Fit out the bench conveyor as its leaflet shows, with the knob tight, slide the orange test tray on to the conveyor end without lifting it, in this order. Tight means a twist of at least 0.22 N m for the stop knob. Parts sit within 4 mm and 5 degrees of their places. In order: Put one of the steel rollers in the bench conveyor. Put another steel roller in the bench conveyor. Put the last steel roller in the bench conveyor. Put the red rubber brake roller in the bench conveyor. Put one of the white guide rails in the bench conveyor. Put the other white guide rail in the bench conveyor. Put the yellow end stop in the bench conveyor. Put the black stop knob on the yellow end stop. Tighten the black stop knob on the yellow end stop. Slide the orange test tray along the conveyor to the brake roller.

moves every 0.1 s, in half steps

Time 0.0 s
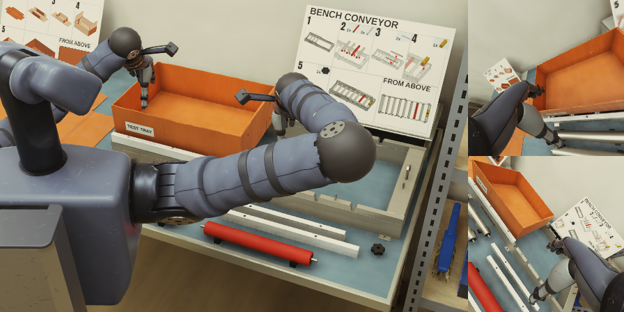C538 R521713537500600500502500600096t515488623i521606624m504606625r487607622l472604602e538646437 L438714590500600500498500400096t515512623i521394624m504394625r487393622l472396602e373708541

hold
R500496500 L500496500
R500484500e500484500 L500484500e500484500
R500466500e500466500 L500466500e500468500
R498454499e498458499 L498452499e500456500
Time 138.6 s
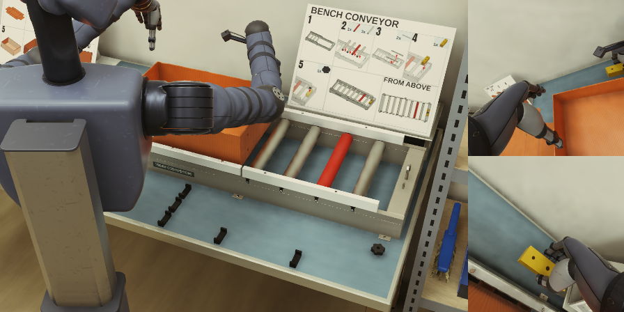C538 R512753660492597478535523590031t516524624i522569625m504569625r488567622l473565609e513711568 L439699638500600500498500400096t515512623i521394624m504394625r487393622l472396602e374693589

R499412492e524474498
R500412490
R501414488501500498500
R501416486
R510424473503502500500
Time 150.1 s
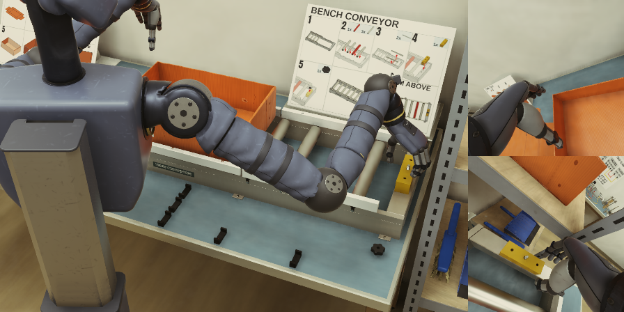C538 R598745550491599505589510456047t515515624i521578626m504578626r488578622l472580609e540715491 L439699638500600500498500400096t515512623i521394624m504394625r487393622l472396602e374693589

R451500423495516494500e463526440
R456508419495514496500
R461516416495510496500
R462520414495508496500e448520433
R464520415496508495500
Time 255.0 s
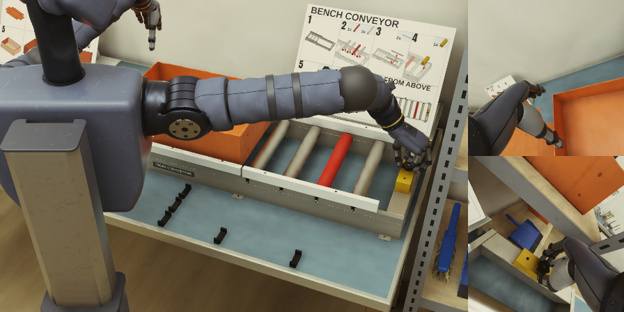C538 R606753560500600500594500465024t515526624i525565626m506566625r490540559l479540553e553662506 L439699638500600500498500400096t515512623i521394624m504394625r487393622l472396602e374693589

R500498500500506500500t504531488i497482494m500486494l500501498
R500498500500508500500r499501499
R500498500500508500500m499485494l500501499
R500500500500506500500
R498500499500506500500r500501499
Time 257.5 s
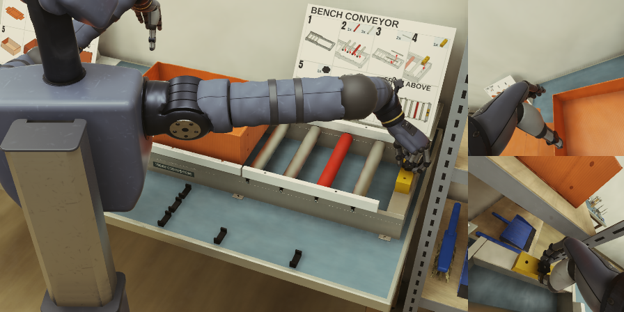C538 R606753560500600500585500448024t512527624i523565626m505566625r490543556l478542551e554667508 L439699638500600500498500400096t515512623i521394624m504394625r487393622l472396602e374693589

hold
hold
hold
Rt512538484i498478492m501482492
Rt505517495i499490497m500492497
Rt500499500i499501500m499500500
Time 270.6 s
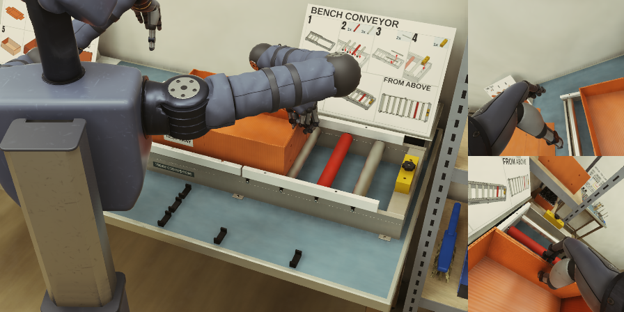C538 R539743590500600500591500459017t515531624i523563626m506563625r490540566l478539560e550670533 L439699638500600500498500400096t515512623i521394624m504394625r487393622l472396602e374693589

R511500496
R509500494
R509500494
R509500494
R511500496
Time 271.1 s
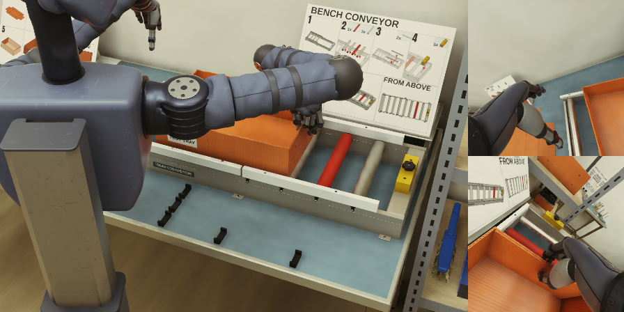C538 R542743588500600500591500459017t515531624i523563626m506563625r490540566l478539560e551670530 L439699638500600500498500400096t515512623i521394624m504394625r487393622l472396602e374693589

R511498496
R509498494
R509500494
R509500494
R511500496
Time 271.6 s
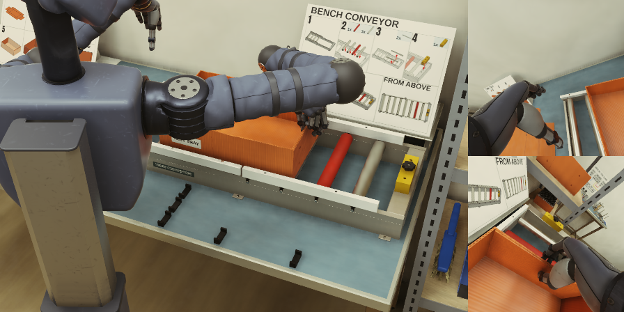C538 R544743587500600500591500459017t515531624i523563626m506563625r490540566l478539560e552670528 L439699638500600500498500400096t515512623i521394624m504394625r487393622l472396602e374693589

R511500496
R511500496
R509500494
R509500494
R511500496
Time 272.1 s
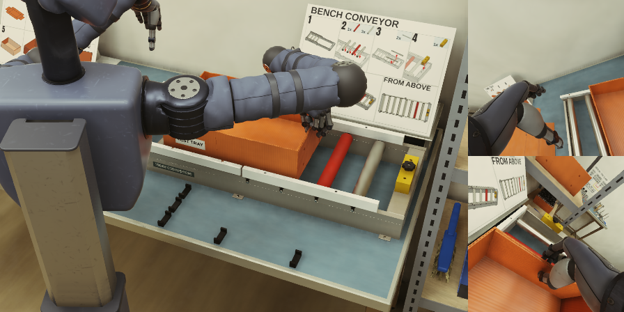C538 R547743586500600500591500459017t515530624i523563626m506563625r490540566l478539560e552671525 L439699638500600500498500400096t515512623i521394624m504394625r487393622l472396602e374693589

R512500494
R510500493t501501500
R509500494
R510500497
R511500496
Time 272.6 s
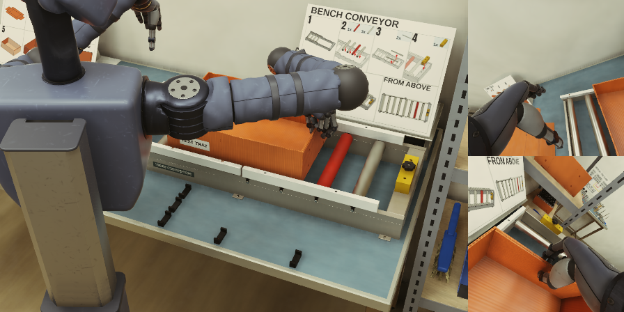C538 R550743585500600500591500459017t515531624i523563626m506563625r490540566l478539560e553671523 L439699638500600500498500400096t515512623i521394624m504394625r487393622l472396602e374693589

R509500494t500502500
R509500494
R511498496
R511498496
R509500494
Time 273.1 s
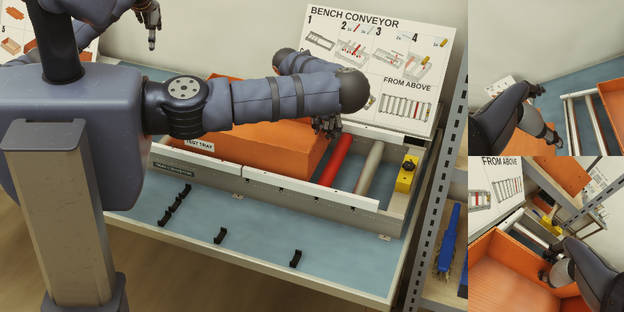C538 R553743583500600500591500459016t515532625i523563626m506563625r490540566l478539560e553672521 L439699638500600500498500400096t515512623i521394624m504394625r487393622l472396602e374693589

R509500494t499500500
R509500494
R511500496
R511500496t500500499
R509500494
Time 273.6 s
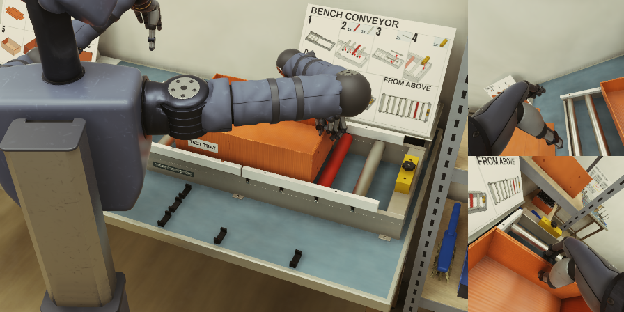C538 R556743582500600500591500459017t515531625i523563626m506563625r490540566l478539560e553672518 L439699638500600500498500400096t515512623i521394624m504394625r487393622l472396602e374693589

R510500493
R512500494
R511500496
R509498494
R509498494
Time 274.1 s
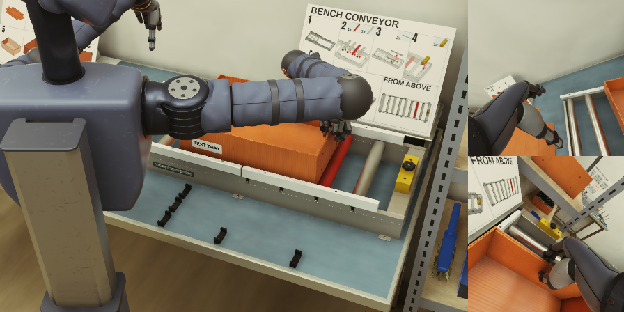C538 R559743581500600500591500459017t515531624i523563626m506563625r490540566l478539560e554673516 L439699638500600500498500400096t515512623i521394624m504394625r487393622l472396602e374693589

R511500496
R511500496t501501500
R509500494
R509500494
R511500496
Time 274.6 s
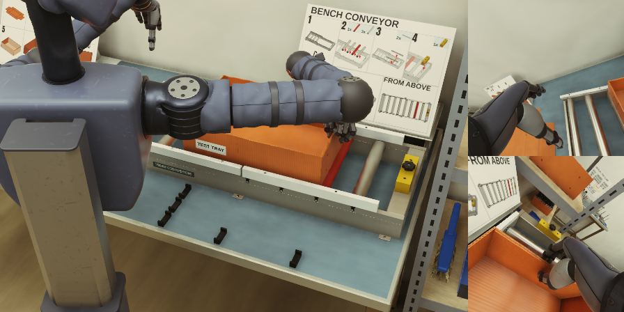C538 R562743579500600500591500459018t515530624i523563626m506563625r490540566l478539560e554673514 L439699638500600500498500400096t515512623i521394624m504394625r487393622l472396602e374693589

R511500496t500502500
R511500496
R511498496
R511500496t500502500
R511500496
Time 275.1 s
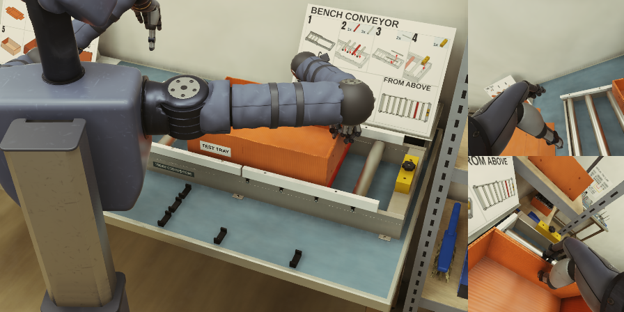C538 R565743578500600500591500459017t515531624i523563626m506563625r490540566l478539560e554673512 L439699638500600500498500400096t515512623i521394624m504394625r487393622l472396602e374693589

R509500494
R509500494
R511500496
R511500496
R511500496
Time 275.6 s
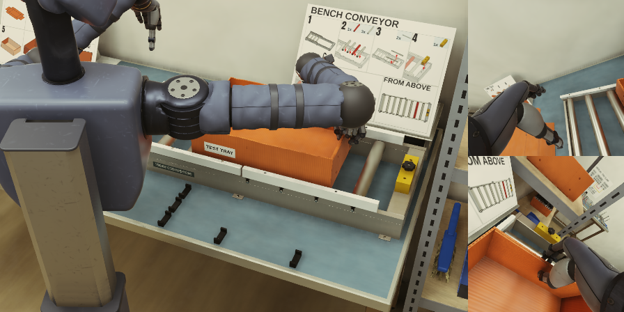C538 R567743577500600500591500459017t515531625i523563626m506563625r490540566l478539560e554674510 L439699638500600500498500400096t515512623i521394624m504394625r487393622l472396602e374693589

R511500496t499501500
R509500494e500510490
R509500494
R511500496
R511500496
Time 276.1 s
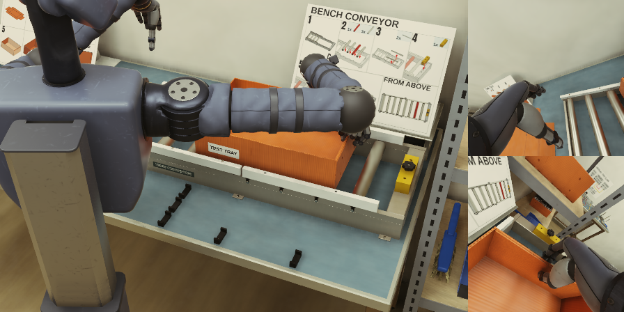C538 R570743576500600500591500459017t514531625i523563626m506563625r490540566l478539560e554675508 L439699638500600500498500400096t515512623i521394624m504394625r487393622l472396602e375694589

R512500494
R512500494t501501499
R509500494
R509500494t501501499
R511500496
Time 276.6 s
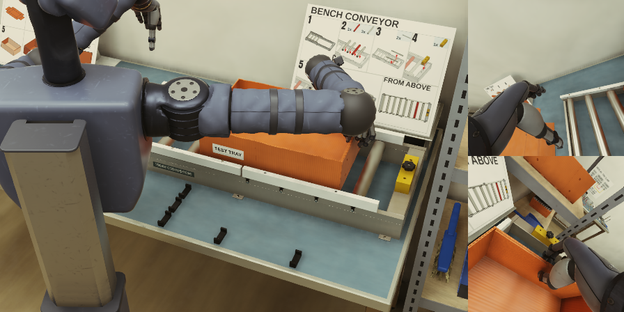C538 R573743574500600500591500459017t515531624i523563626m506563625r490540566l478539560e554675507 L439699638500600500498500400096t515512623i521394624m504394625r487393622l472396602e375694589

R511498496
R511498496
R511500496
R509500494
R509500494t500501500
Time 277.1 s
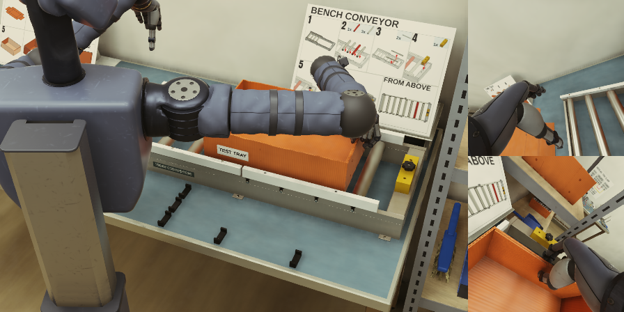C538 R576743573500600500591500459017t515531624i523563626m506563625r490540566l478539560e554675505 L439699638500600500498500400096t515512623i521394624m504394625r487393622l472396602e375694589

R511500496
R511500496
R509500494t500502500
R509500494
R511500496
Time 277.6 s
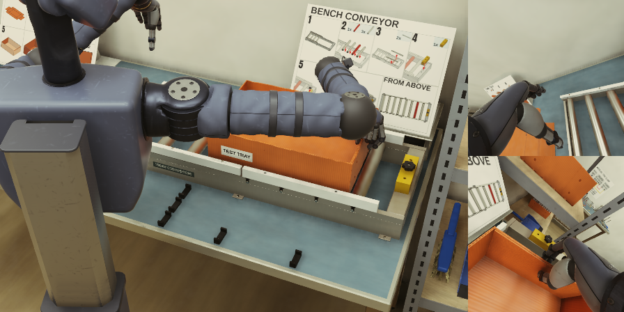C538 R579743572500600500591500459017t515531624i523563626m506563625r490540566l478539560e554676504 L439699638500600500498500400096t515512623i521394624m504394625r487393622l472396602e375694589

R511500496
R511500496
R511500496t500501500
R509500494
R509500494e499508492
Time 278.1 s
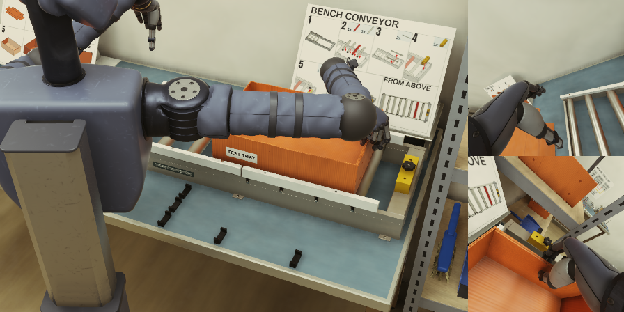C538 R582743571500600500591500459017t515531624i523563626m506563625r490540566l478539560e554676503 L439699638500600500498500400096t515512623i521394624m504394625r487393622l472396602e375694589

R511500496 Le496496502
R512498494
R512498494
R509500494
R508500496
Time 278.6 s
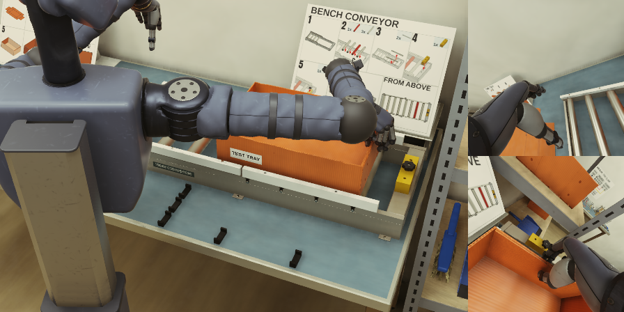C538 R585743570500600500591500459017t515531625i523563626m506563625r490540566l478539560e554676501 L439699638500600500498500400096t515512623i521394624m504394625r487393622l472396602e374693589

R509500494
R511500496e499508494
R511498496
R512498494
R512500494
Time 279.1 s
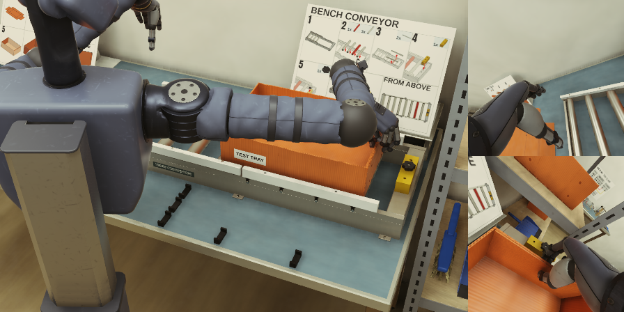C538 R587743568500600500591500459017t515531625i523563626m506563625r490540566l478539560e554677500 L439699638500600500498500400096t515512623i521394624m504394625r487393622l472396602e374694589

R509500494
R509500494
R509500494
R511500496
R511500496
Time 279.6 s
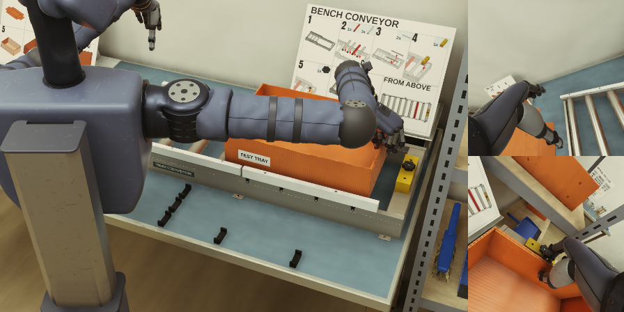C538 R590743567500600500591500459017t515531625i523563626m506563625r490540566l478539560e553677499 L439699638500600500498500400096t515512623i521394624m504394625r487393622l472396602e374694589

R511500496t500501499
R509500494
R509500494
R511500496
R511498496
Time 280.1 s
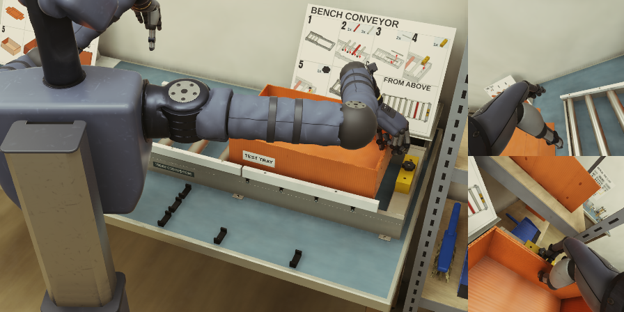C538 R593743566500600500591500459017t515531624i523563626m506563625r490540566l478539560e553677498 L439699638500600500498500400096t515512623i521394624m504394625r487393622l472396602e374694589

R509498494t500501500
R509500494
R509500494
R509500494
R511500496
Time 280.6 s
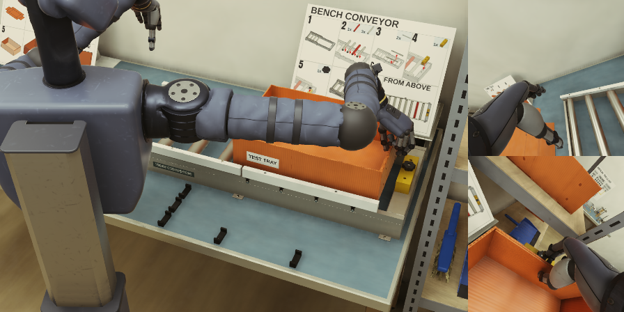C538 R596743564500600500591500459017t515531624i523563626m506563625r490540566l478539560e553678498 L439699638500600500498500400096t515512623i521394624m504394625r487393622l472396602e374694589

R511500496
R509500494
R509500494t500502500
R509500494
R509500494
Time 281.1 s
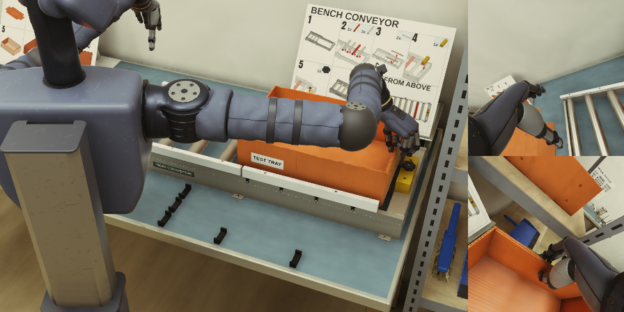C538 R599743563500600500591500459017t515531624i523563626m506563625r490540566l478539560e553678497 L439699638500600500498500400096t515512623i521394624m504394625r487393622l472396602e374694589

R508500496
R507500498
R504500498t500501500
R504500498
R504500498
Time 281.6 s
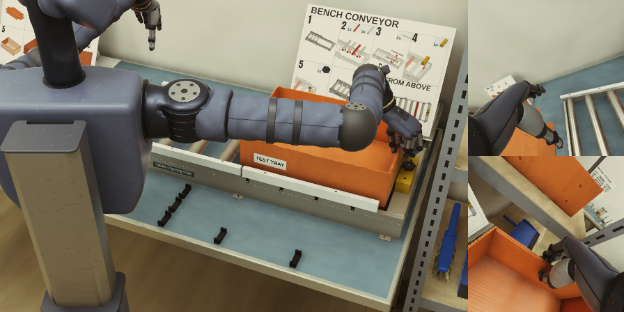C538 R600743562500600500591500459017t515531625i523563626m506563625r490540566l478539560e553678497 L439699638500600500498500400096t515512623i521394624m504394625r487393622l472396602e374694589

R504500498
R505500496
R505500496
R505500496
R507500498
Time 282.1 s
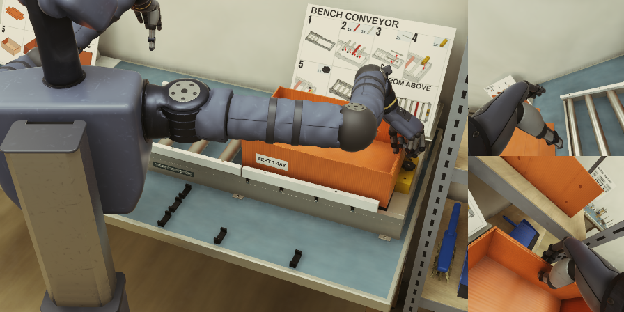C538 R601743562500600500591500459018t515530625i523563626m506563625r490540566l478539560e553678497 L439699638500600500498500400096t515512623i521394624m504394625r487393622l472396602e374694589

R507500498
R505500496
R505500496t500504499e498508499
R507500498
R507500498t501506498
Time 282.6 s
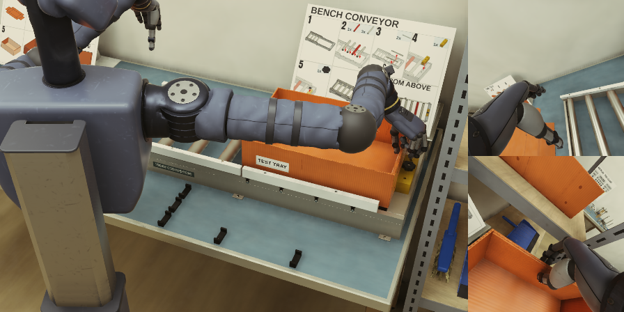C538 R603743562500600500591500459021t514527625i523563626m506563625r490540566l478539560e553678496 L439699638500600500498500400096t515512623i521394624m504394625r487393622l472396602e374693589

R508502496t501508498
Rt501509498
R506500495t501511498
R508500496500500500500t502512498
hold
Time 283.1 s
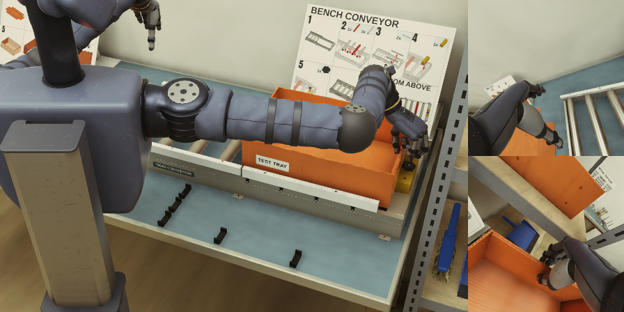C538 R603743561500600500592500460023t514525625i523563626m506563625r490540566l478539560e553678496 L439699638500600500498500400096t515512623i521394624m504394625r487393622l472396602e374693589

R501500498t502514497
Rt502515497
Rt502514496
Rt502515496
hold
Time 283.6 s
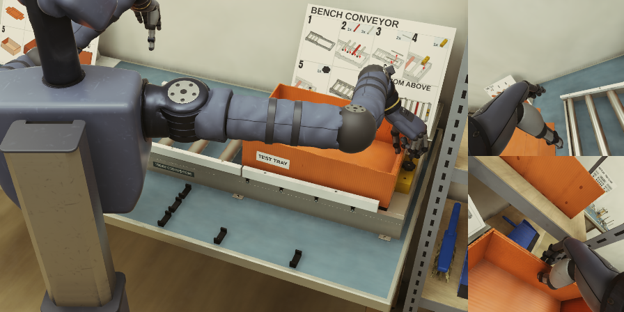C538 R603743561500600500592500460019t515529625i523563626m506563625r490540566l478539560e553678496 L439699638500600500498500400096t515512623i521394624m504394625r487393622l472396602e374693589

Rt501514496
R504500498
hold
hold
R501500498500500500500
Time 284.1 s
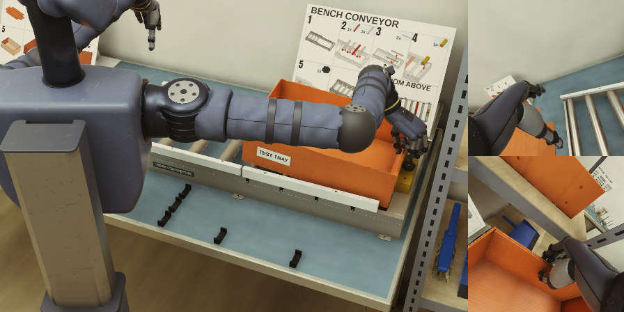C538 R603743561500600500592500460017t515531624i523563626m506563625r490540566l478539560e553678496 L439699638500600500498500400096t515512623i521394624m504394625r487393622l472396602e374693589

hold
Rt502512497
hold
Rt501510497i500501499m500501500
Rt501501498i500510499m500510500
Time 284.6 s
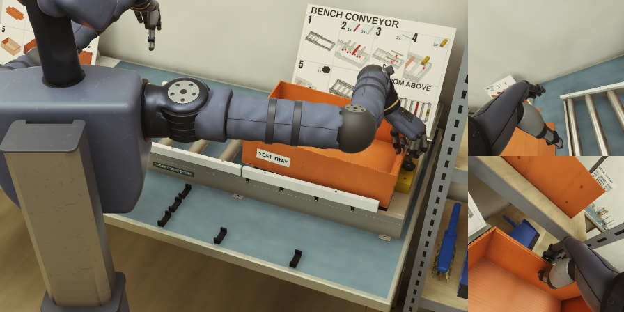C538 R602743562500600500592500460016t515532624i523563626m506563625r490540566l478539560e553678496 L439699638500600500498500400096t515512623i521394624m504394625r487393622l472396602e374693589

Rt501489499i500518500m500518500
R504500498t501478499i500524500m500524500
Rt501468499i500525500m500525500
Rt500469500i500521500m500526500
Rt499478499i500513500
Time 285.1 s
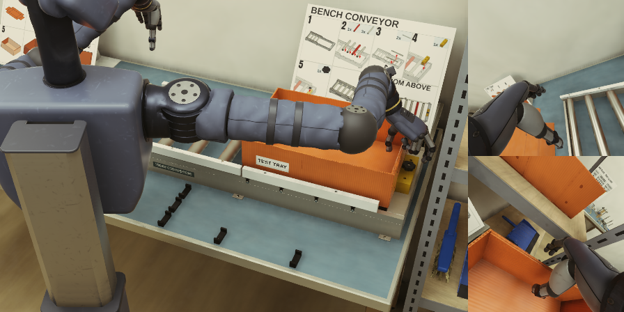C538 R603743561500600500591500460084t516498624i524597626m506597626r490540566l478539560e553678496 L439699638500600500498500400096t515512623i521394624m504394625r487393622l472396602e374693589

Ri500507499
Ri500505499
hold
hold
hold
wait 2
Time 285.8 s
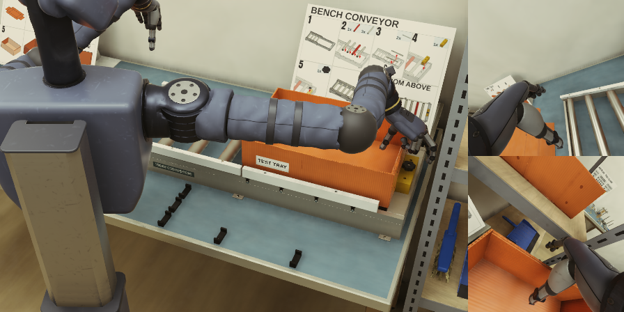C538 R603743561500600500592500460096t515488623i524606624m506606625r490540566l478539560e553678496 L439699638500600500498500400096t515512623i521394624m504394625r487393622l472396602e374693589

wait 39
R500496500
R501490498
R501480498
R500472500
R497464500
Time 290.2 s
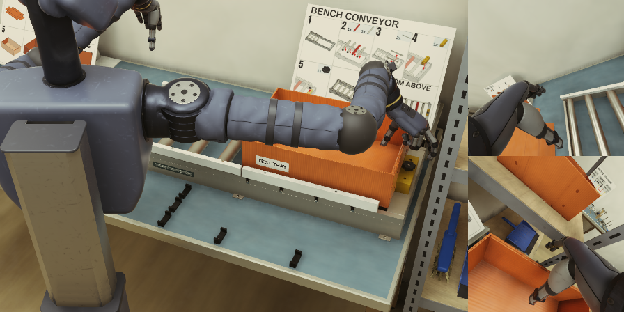C538 R603740561500600500592500460096t515488623i524606624m506606625r490540566l478539560e553678496 L439699638500600500498500400096t515512623i521394624m504394625r487393622l472396602e374693589

R497454500
R494446498
R489440494
R472442484500496500500
R452450471500492500500
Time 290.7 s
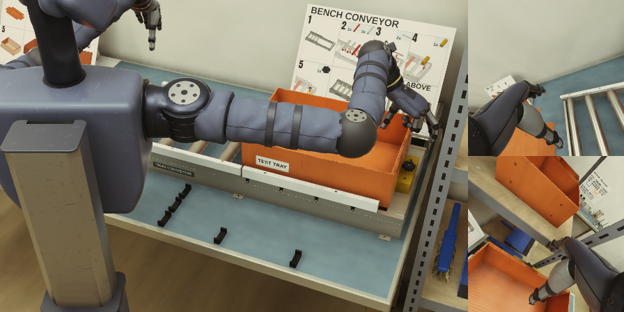C538 R600725560500600501592500461096t515488623i524606624m506606625r490540566l478539560e552679492 L439699638500600500498500400096t515512623i521394624m504394625r487393622l472396602e374693589

R439456461498492499500e486520449
R434460458498492499500
R433462459499490502500
R436462459499490502500e485492451
R442466461499492502500e483476452
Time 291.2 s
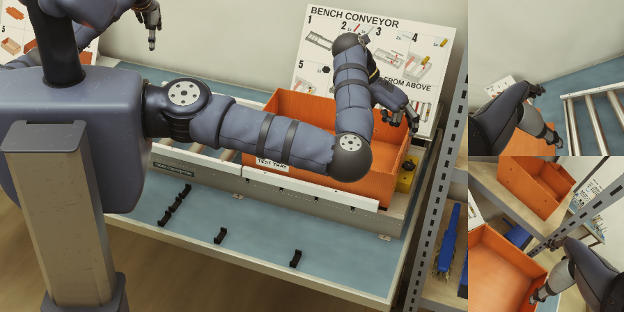C538 R583714549501600500595499469096t515488623i524606624m506606625r490540566l478539560e548682478 L439699638500600500498500400096t515512623i521394624m504394625r487393622l472396602e374694590

R446470465499492502500e483470457
R452472471500492503500e483468462
R459478474499494502500e486476469
R469480482499496502500e488476476 Le502504501
R476484485499496502500e488474479
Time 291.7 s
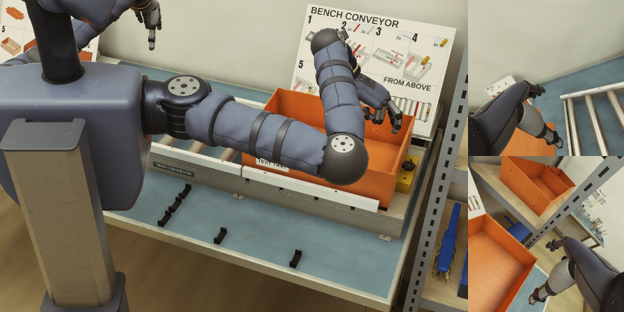C538 R571707541500600500597500475096t515488623i524606624m506606625r490540566l478539560e544674468 L439699638500600500498500400096t515512623i521394624m504394625r487393622l472396602e374693589

R481488488e490480483
R488490493500498500500
R494496495e495490494
hold
hold
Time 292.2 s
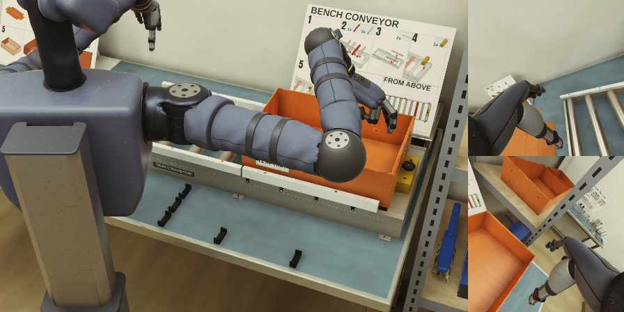C538 R568705539500600500597499476096t515488623i524606624m506606625r490540566l478539560e542671465 L439699638500600500498500400096t515512623i521394624m504394625r487393622l472396602e375694590

hold
hold
hold
R498500499
hold
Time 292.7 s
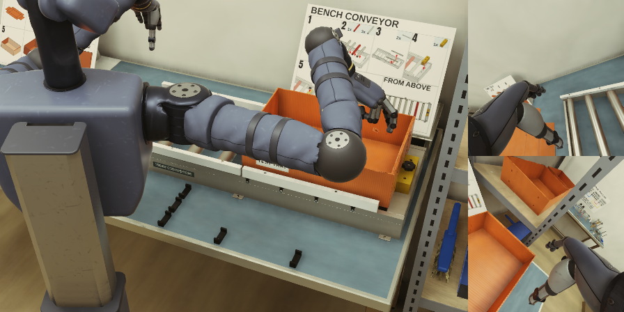C538 R568705539500600500597500476096t515488623i524606624m506606625r490540566l478539560e542670466 L439699638500600500498500400096t515512623i521394624m504394625r487393622l472396602e375694590

hold
hold
hold
hold
hold
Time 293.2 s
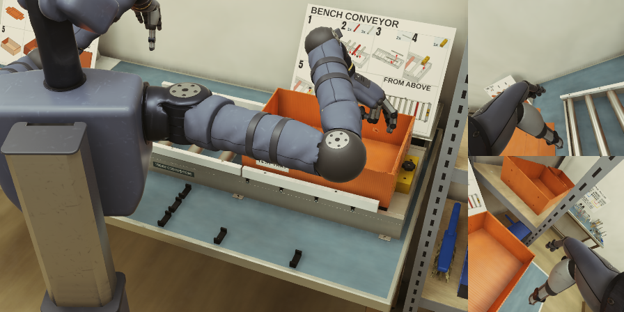C538 R568705539500600500597500476096t515488623i524606624m506606625r490540566l478539560e542670465 L439699638500600500498500400096t515512623i521394624m504394625r487393622l472396602e375694590

hold
hold
hold
hold
hold
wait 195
done
